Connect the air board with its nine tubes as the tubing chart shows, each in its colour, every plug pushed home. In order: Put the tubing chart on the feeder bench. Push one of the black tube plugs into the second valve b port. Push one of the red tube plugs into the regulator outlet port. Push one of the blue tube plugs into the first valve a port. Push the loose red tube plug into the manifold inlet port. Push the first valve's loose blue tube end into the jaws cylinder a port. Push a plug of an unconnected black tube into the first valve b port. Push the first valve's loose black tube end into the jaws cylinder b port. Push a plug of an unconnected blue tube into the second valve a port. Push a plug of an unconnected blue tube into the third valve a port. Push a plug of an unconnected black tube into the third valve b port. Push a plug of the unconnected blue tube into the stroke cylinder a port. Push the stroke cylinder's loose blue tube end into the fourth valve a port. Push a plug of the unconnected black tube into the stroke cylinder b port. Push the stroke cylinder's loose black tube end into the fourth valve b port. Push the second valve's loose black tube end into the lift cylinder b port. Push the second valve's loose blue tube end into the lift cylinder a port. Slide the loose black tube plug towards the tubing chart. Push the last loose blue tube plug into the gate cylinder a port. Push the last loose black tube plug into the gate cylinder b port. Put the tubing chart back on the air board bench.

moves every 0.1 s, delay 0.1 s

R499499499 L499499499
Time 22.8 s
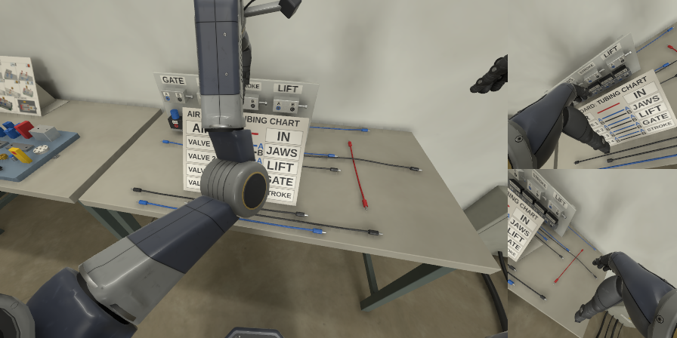C545 R605536323500600500505500600096t515488623i521606624m504606625r487607622l472604602e624549261 L495549366500600500495500400096t515512623i521394624m504394625r487393622l472396602e494563301 E503545

R499497499 L499498499
R498493499e500494501 L499493499e500494500
R498486498e500487501 L498486498e500487500
R498480498e500482500 L498480498e500481500
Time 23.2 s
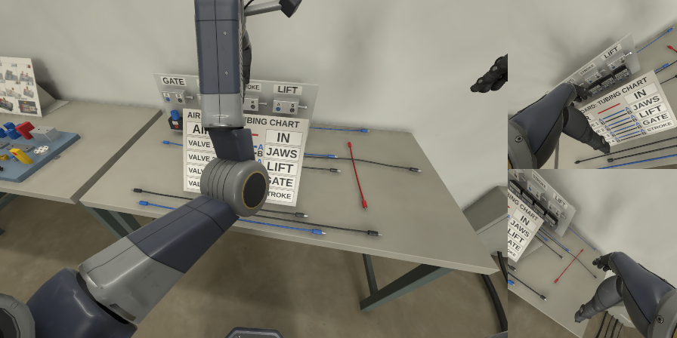C546 R605536323500600500505500600096t515488623i521606624m504606625r487607622l472604602e624550261 L495549366500600500495500400096t515512623i521394624m504394625r487393622l472396602e493564301 E503545

R498476498e499478501 L499477498e499477501
R499475499e499477502 L499475499e499476501
R499476499e499478502 L498476499e499477501
R499479499e500481501 L498480499e500480500
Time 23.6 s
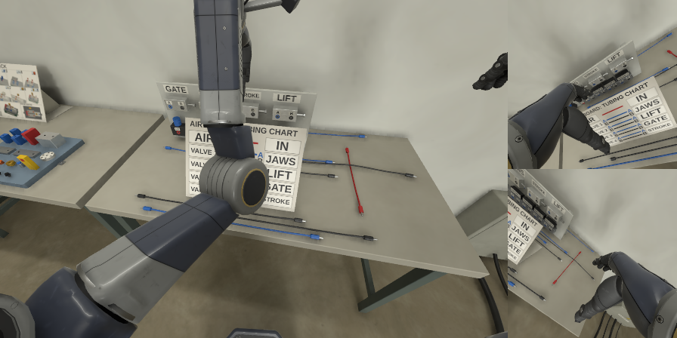C545 R605534323500600500505500600096t515488623i521606624m504606625r487607622l472604602e624549261 L495547366500600500495500400096t515512623i521394624m504394625r487393622l472396602e493563301 E503545

R498479499e500480501 L499480499e500480500
R498479499e500480500 L499479498e500479500
R499479498e500480500 L499479498e500480500
R499480498e500481501 L499480499e500480500
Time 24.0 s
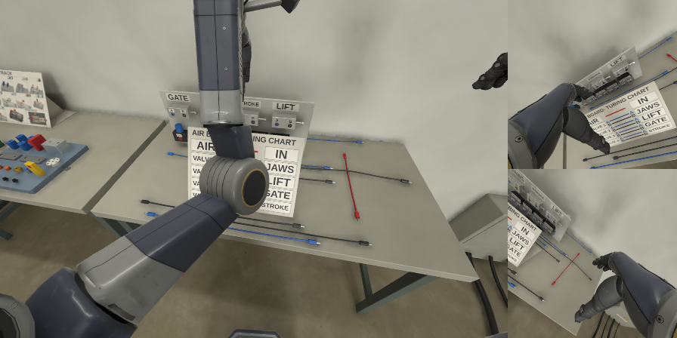C545 R605534323500600500505500600096t515488623i521606624m504606625r487607622l472604602e624549261 L495547366500600500495500400096t515512623i521394624m504394625r487393622l472396602e493563301 E503545

R498478499e500479501 L498478499e499479500
R498477499e500478501 L498477498e499478500
R499477498e500479501 L498478498e500478500
R499479498e500481500 L499480499e500480500
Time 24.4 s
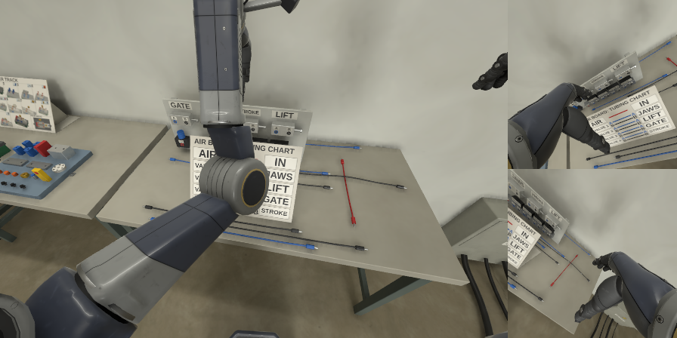C545 R605534323500600500505500600096t515488623i521606624m504606625r487607622l472604602e624549261 L495547366500600500495500400096t515512623i521394624m504394625r487393622l472396602e493563301 E503545

R498484499e500484500 L499484499e500484500
R498489499e501489500 L499489499e500489500
hold
hold
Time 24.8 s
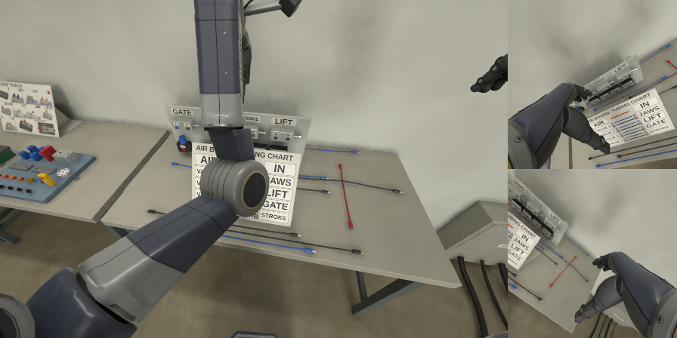C545 R605536323500600500505500600096t515488623i521606624m504606625r487607622l472604602e624550261 L495549366500600500495500400096t515512623i521394624m504394625r487393622l472396602e493564301 E503545

hold
L498498498
hold
R499501499501501500500 L498501499t500495501i500504501m500505500r500505500l500503502
R503512502503504499500e505507488 L499512501498498499500t500489501i500512501m500512500r500512500l500509505
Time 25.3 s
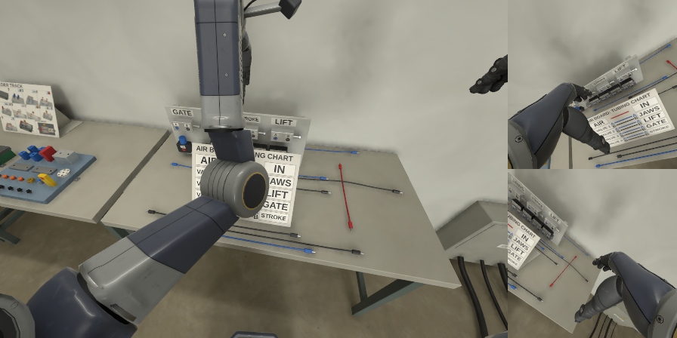C545 R605536323500600500505500600096t515488623i521606624m504606625r487607622l472604602e624549261 L495549366500600500495500400096t515512623i521394624m504394625r487393622l472396602e493563301 E503545

R508526506505508498500e510512472 L501525503496496499500t500489501i500512501m500512500r500512500
R513537509506512497500e511515463 L503535504495495499500t500487500i500512500m500512500r500512500l501509504
R516543510508514497500e508521467 L504543505495493498500t500488500i500511500m500512500r500512500l501510503
R517545511509515497500 L504546506494493498500t500488500i500511500m500512500r500512500l501509502
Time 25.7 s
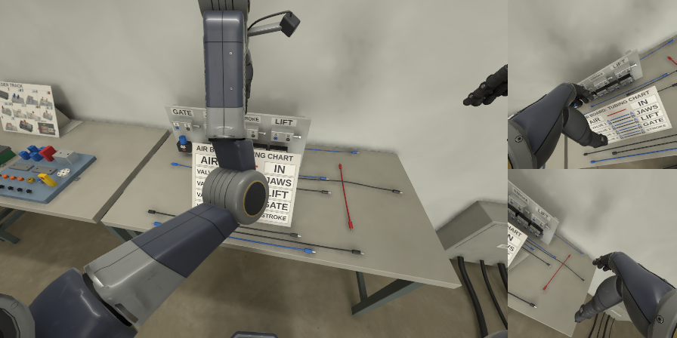C545 R609547326503600506517494598096t515488623i521606624m504606625r487607622l472604602e628554250 L496559367501600494500494400078t515500624i521408626m504407625r488406622l472405607e494569300 E503545

R516546512509515497500 L503547508493493498500t500493500i500503500m500502500r500506500
R516547514509515497500 L503547508494493498500t501480498i500509499m500505499r500504500l500505500
R516548514509515497500 L503547507494493498500t500497500i500502500m500502500r500502500
R516547512508515497500 L503545506494493498500t501483498i500511499m500508499
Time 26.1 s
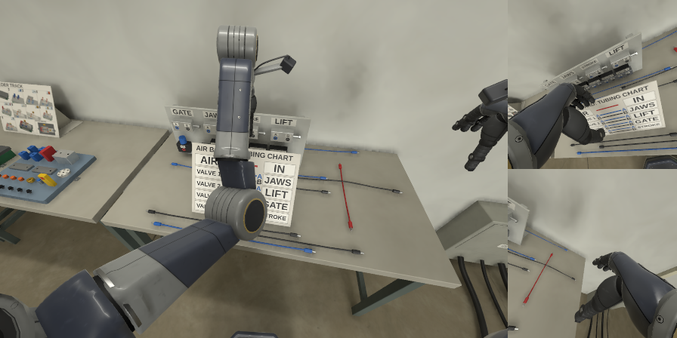C545 R618568333510598518539480590096t515488623i521606624m504606625r487607622l472604602e628570243 L498581371505599485511484402055t515486624i521417625m504415625r488417622l473415609e493580298 E503545

R516543510508514497500 L501542505495493498500t499508500i500498500m500501500
R513535509507512497500 L501535504496494498500t499507500i500498500
R509525506505509497500 L501525503497496499500m500498501
R503512503 L500512501
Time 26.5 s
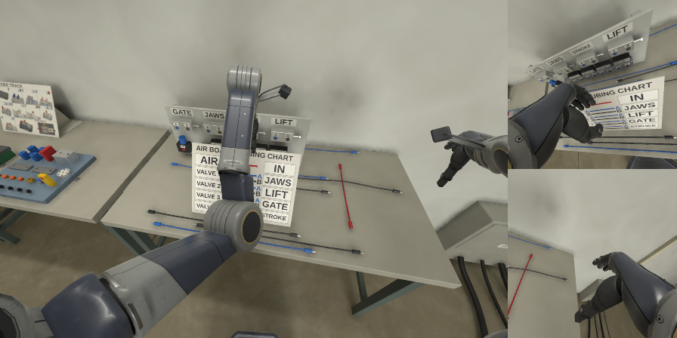C545 R625587339519595526555468577096t515488623i521606624m504606625r487607622l472604602e624586240 L500599373510597477520476405047t515483624i521421625m504420625r488418622l473417609e491587296 E503545

hold
R499499498 L499499498500500500500
hold
hold
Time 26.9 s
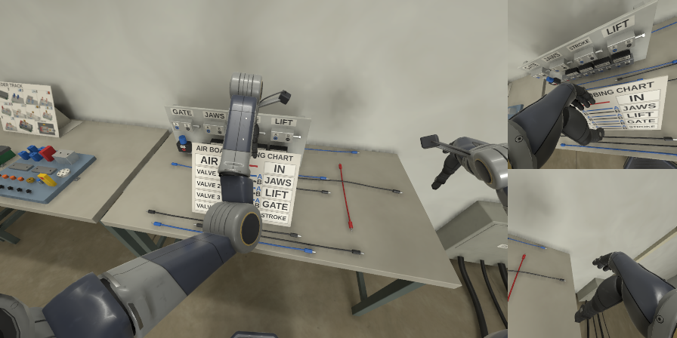C545 R627590340521594527557466574096t515488623i521606624m504606625r487607622l472604602e623589240 L501603374511596476522474406053t514487624i521419625m504419626r488418622l473417609e491588296 E503545

L498499499
hold
R498498499 L497499499
R498497498 L497498498
hold
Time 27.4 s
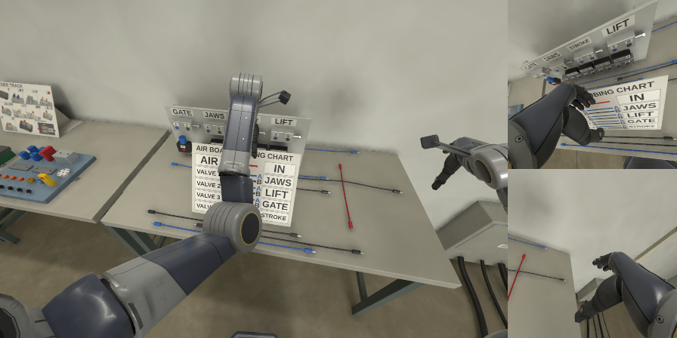C545 R627590340521594527557466574096t515488623i521606624m504606625r487607622l472604602e623589240 L500603374511596476522474406053t514487624i521419625m504419626r488418622l473417609e491588296 E503545

hold
hold
hold
B500504497
B501511492
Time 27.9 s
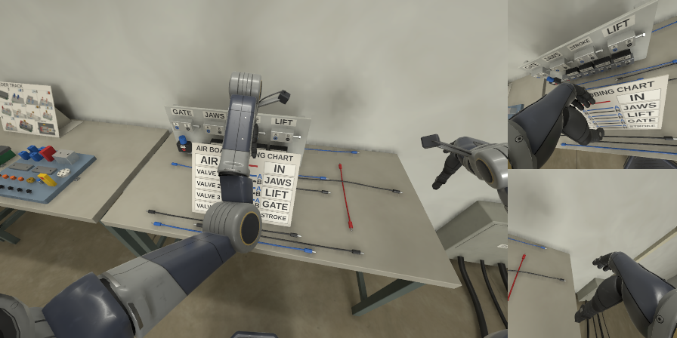C545 R627590339521594527557466574096t515488623i521606624m504606625r487607622l472604602e623589240 L500602374511596476522474406053t514487624i521419625m504419626r488418622l473417609e491588296 E503545

B502519485
B502527479
B503535474
B504542469
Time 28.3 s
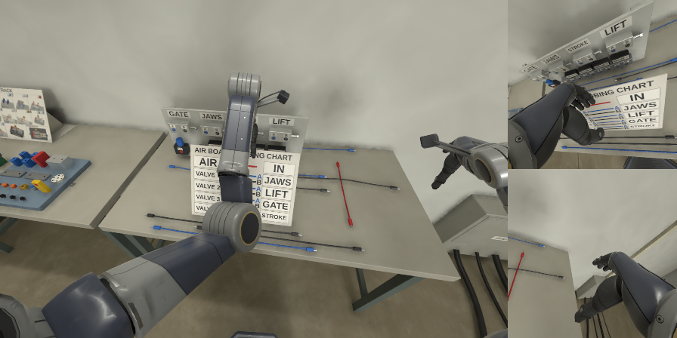C545 R626590339521594527558466574096t515488623i521606624m504606625r487607622l472604602e620589239 L499602374510596476522474406053t514487624i521419625m504419626r488418622l473417609e488588296 E503545

B505548464
B506553459
B506558455
B507562453
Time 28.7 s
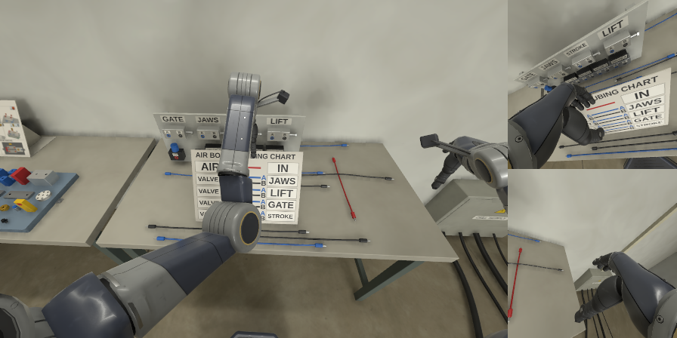C545 R626590340521594527557466574096t515488623i521606624m504606625r487607622l472604602e623589240 L500602374511596476522474406053t514487624i521419625m504419626r488418622l473417609e490588296 E503545

B508565451
B508567449
B507568448
B508568448
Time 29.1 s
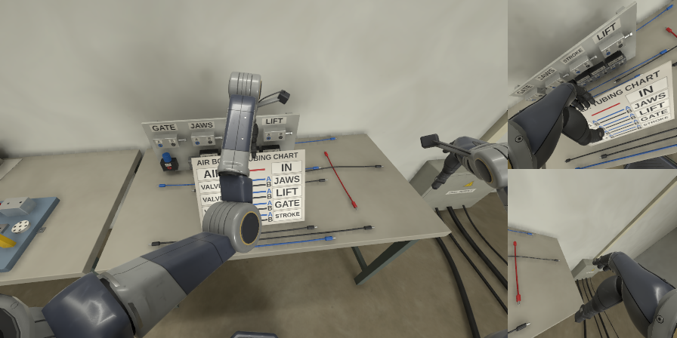C545 R626590340521594527557466574096t515488623i521606624m504606625r487607622l472604602e623589240 L500602374510596476522474406053t514487624i521419625m504419626r488418622l473417609e491588296 E503545

B508567449
B507565451
B507562453
B507558456
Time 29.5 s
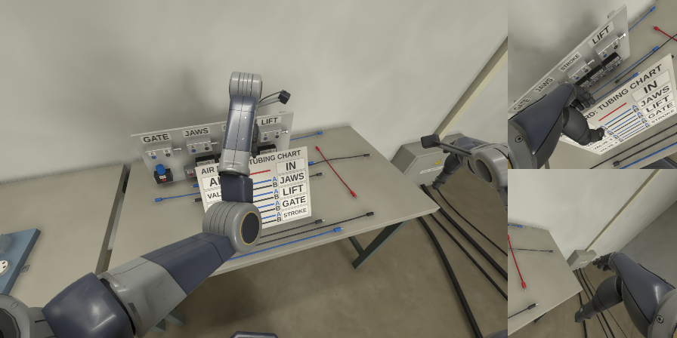C545 R627590340521594527557466574096t515488623i521606624m504606625r487607622l472604602e623589240 L500602374511596476522474406053t514487624i521419625m504419626r488418622l473417609e491587296 E503545

B506553459
B504547464
B504540469
B503534474
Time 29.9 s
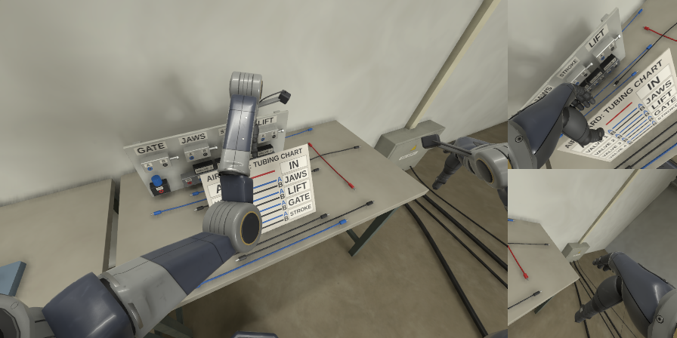C545 R627590339521594527557466574096t515488623i521606624m504606625r487607622l472604602e624589240 L501603374511596476521474406053t514487624i521419625m504419626r488418622l473417609e492587296 E503545

B502527479
B502519486
B501510492
hold
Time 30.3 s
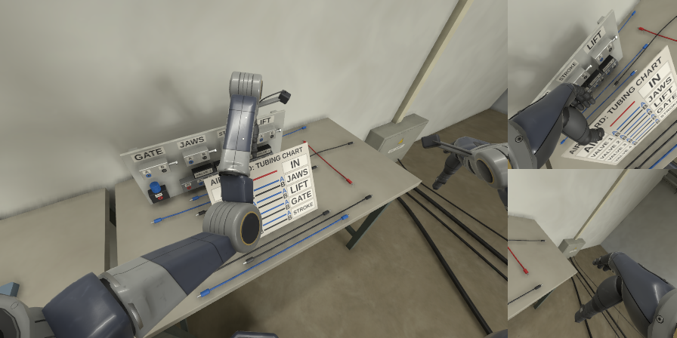C545 R627590339521594527557465574096t515488623i521606624m504606625r487607622l472604602e624589240 L501602374511596476521474406053t514487624i521419625m504419626r488418622l473417609e492588296 E503545

hold
hold
hold
hold
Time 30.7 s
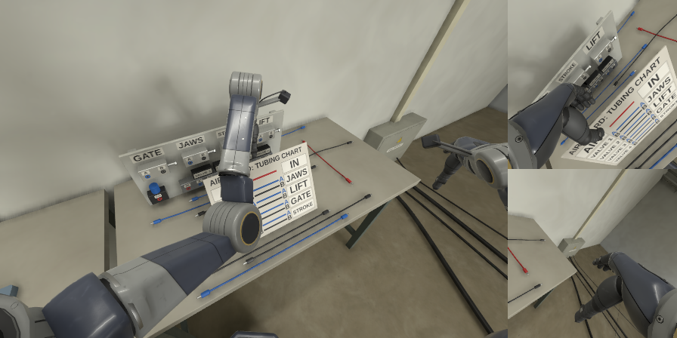C545 R627590339521594527558466574096t515488623i521606624m504606625r487607622l472604602e622589240 L500602374510596476522474406053t514487624i521419625m504419626r488418622l473417609e491588296 E503545

hold
hold
hold
hold
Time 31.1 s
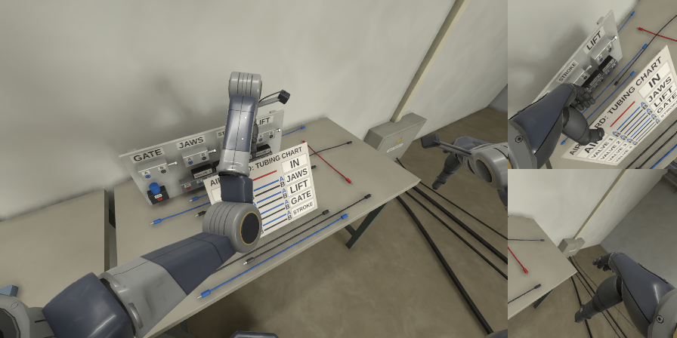C545 R627590339521594527557466574096t515488623i521606624m504606625r487607622l472604602e623589240 L500602374511596476522474406053t514487624i521419625m504419626r488418622l473417609e491588296 E503545

L502503503498498499500
L504507509496495499500
L505511513495493498500
L507513514495493498500
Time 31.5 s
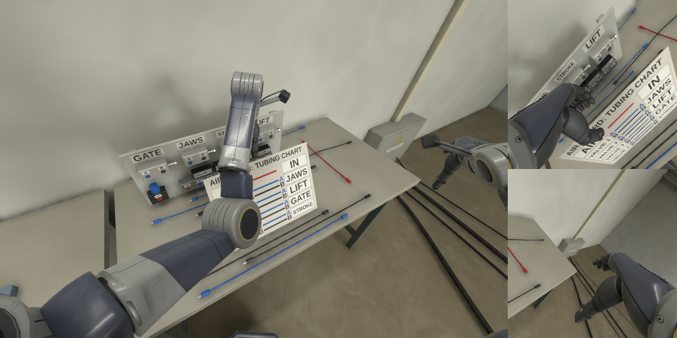C545 R627590339521594527557466574096t515488623i521606624m504606625r487607622l472604602e623589240 L502604376512596473525471408053t514487624i521419625m504419626r488418622l473417609e490585298 E503545

R498499499 L508512512496494498500
L506509508497495499500
L503504502498497499500
hold
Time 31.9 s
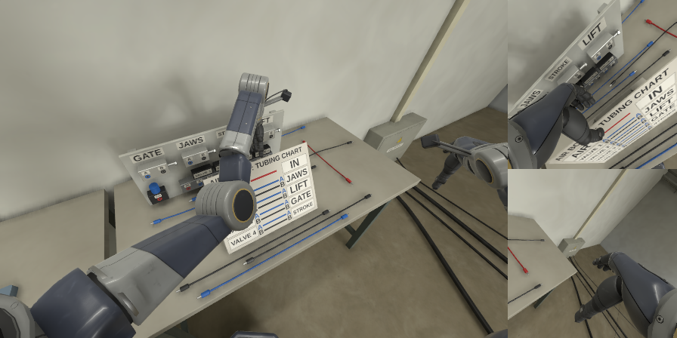C546 R627590339521594527557466574096t515488623i521606624m504606625r487607622l472604602e623589240 L505610381517593467532463413053t514487624i521419625m504419626r488418622l473417609e488578302 E503545

L498499498
hold
L499501498
L501510495
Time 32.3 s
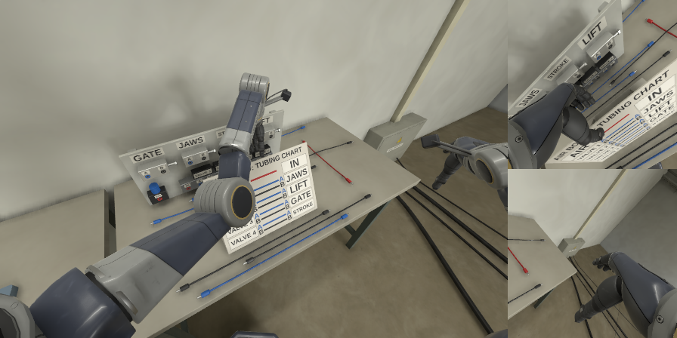C545 R627590339521594527557466574096t515488623i521606624m504606625r487607622l472604602e623589240 L506610381518593467533463413053t514487624i521419625m504419626r488418622l473417609e488577302 E503545

L504518491
L505519489
L505518489
L504517489
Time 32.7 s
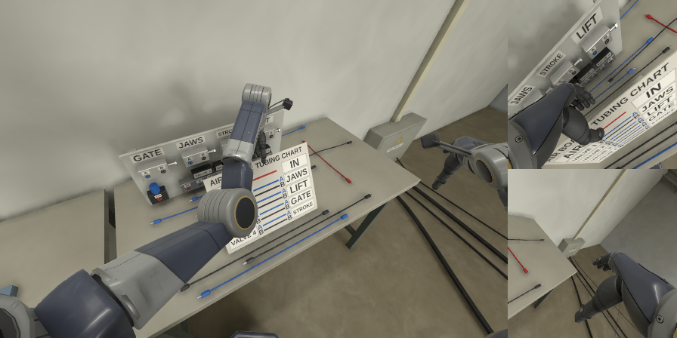C545 R627590339521594527557466574096t515488623i521606624m504606625r487607622l472604602e623589240 L507616378518593467533463413053t514487624i521419625m504419626r488418622l473417609e489583299 E503545

L503515490
L501508494
hold
hold
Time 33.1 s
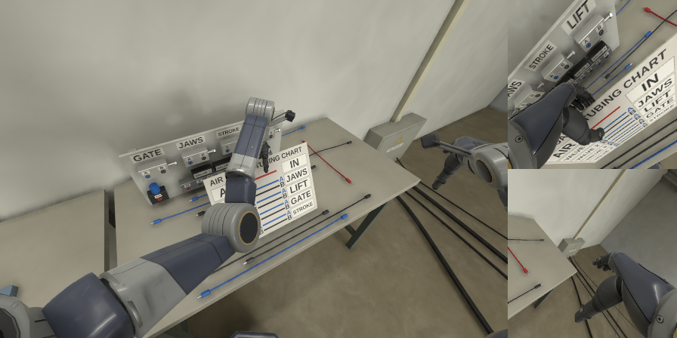C545 R627590339521594527557466574096t515488623i521606624m504606625r487607622l472604602e623589240 L509623375518593467533463413053t514487624i521419625m504419626r488418622l473417609e490588296 E503545

Lt501495500i500504500m500505499r500504500l500505500
Lt501494500i500505500r500505500
Li500505500m500505500r500505500l500506500
Lt500496500i500505500m500504500r500505500l500505500
Lt500497500i500505500m500504500r500505500l500505500
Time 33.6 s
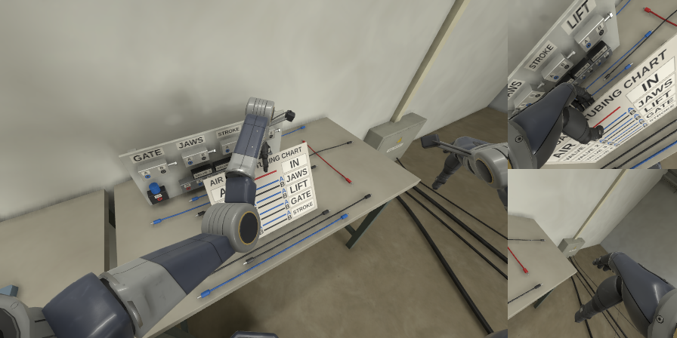C545 R627590339521594527557466574096t515488623i521606624m504606625r487607622l472604602e623589240 L509622375518593467533463413045t515483624i521423625m504423625r488422622l473421609e490588296 E503545

Lt500497500i500505500m500505500r500505500l500505500
Lt500497500i500505500m500504500r500505500l500505500
Lt500497500i500505500m500504500r500505500l500505500
Lt500497500i500505500m500504500r500505500l500505500
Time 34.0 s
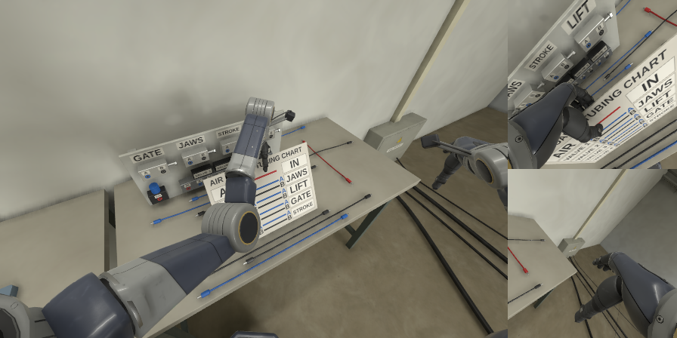C545 R627590339521594527557466574096t515488623i521606624m504606625r487607622l472604602e623589240 L509622375518593467533463413036t515479624i521429625m504428625r488428622l473428609e490588296 E503545

Lt500497500i500505500m500504500r500505500l500505500
Lt500496500i500505500m500504500r500505500l500505500
Li500505500m500504500r500505500l500505500
Lt500496500i500505500m500504500r500505500l500505500
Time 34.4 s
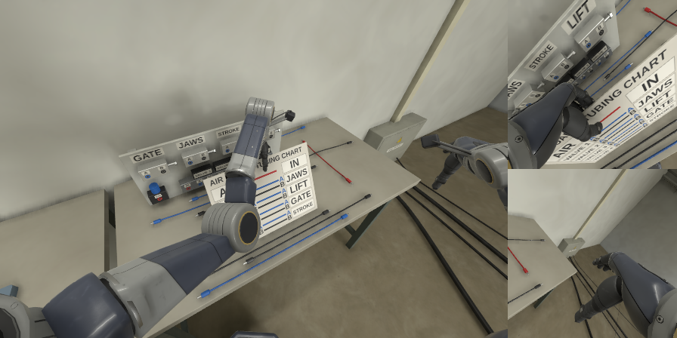C545 R627590339521594527557466574096t515488623i521606624m504606625r487607622l472604602e623589240 L509622375518593467533463413027t515476624i521435625m504433625r488434622l472434609e490588296 E503545

Lt500496500i500505500m500504500r500505500l500505500
Lt499496500i500505500m500504500r500505500l500505500
Lt499496500i500505500m500504500r500505500l500505500
Lt500496500i500505500m500504500r500505500l500505500
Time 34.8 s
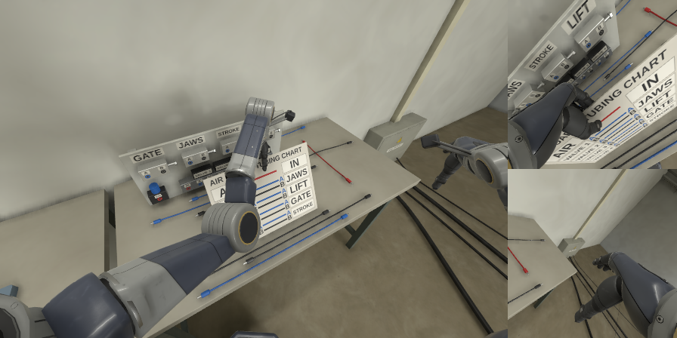C545 R627590339521594527557466574096t515488623i521606624m504606625r487607622l472604602e623589240 L509622375518593467533463413017t516472624i521441625m504438625r488440622l472440609e490588296 E503545

Lt500496500i500506500m500505500r500505500l500505500
Lt500496500i500500499m500505500r500505500
L499500498t500496500i500499499m500505500
Lt500496500m500505500
